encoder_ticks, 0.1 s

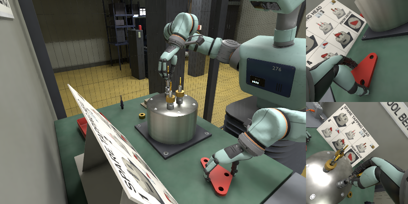R joints 106 73 -61 120 110 -99 93, 520 -149 227, 0 0 -100, 98 17 0, 5, tips 13 30 105, 18 49 106, 3 45 105. L joints 90 73 -84 122 67 -61 83, 527 160 16, -1 -3 -100, -94 34 0, 64, tips 11 -3 105, 18 -79 105, 3 -80 105. Torso joints 145. Base. Camera 848 386 429, -39 -81 -44, -89 45 -3
3255,2883,1351,3409,3296,919,3110,5,13,30,105,18,49,106,3,45,105,3067,2878,1092,3439,2810,1359,2993,64,11,-3,105,18,-79,105,3,-80,105,145,0,0,2048

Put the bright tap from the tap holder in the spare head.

3245,2882,1356,3364,3349,932,3071,0,15,40,102,17,40,103,4,44,104,3068,2878,1092,3439,2811,1359,2993,48,13,-37,100,17,-57,105,3,-68,105,145,0,0,2048
